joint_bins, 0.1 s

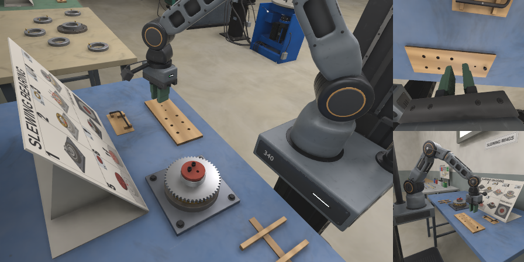R joints 50 32 99 1 50 -65, 365 -364 90, 1 0 -100, 25 -97 0, 19. Torso joints 505. Base. Camera 652 214 482, -47 -61 -63, -83 55 8

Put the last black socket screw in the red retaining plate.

133 135 120 128 129 119 50 128 128 128 128
